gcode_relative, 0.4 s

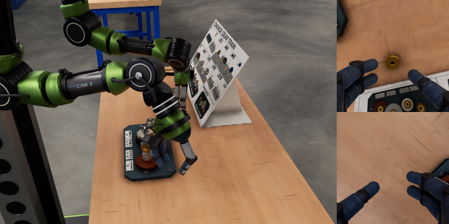R 391 -340 160, 0 0 -100, -72 69 0, 38, tips 0 -28 145, 12 27 146, -12 27 147. L 478 119 60, 0 0 -100, 32 95 0, 42, tips 0 30 146, 12 -29 147, -12 -29 147. Base. Camera 327 -951 698, 8 84 -53, 99 -10 -2

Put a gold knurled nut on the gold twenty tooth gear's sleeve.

T1 G91 G1 X0.0 Y0.0 Z0.0 A0.0 B0.0 C0.0 S38.0
T2 G91 G1 X2.3 Y1.3 Z-14.0 A0.0 B0.0 C0.0 S42.0
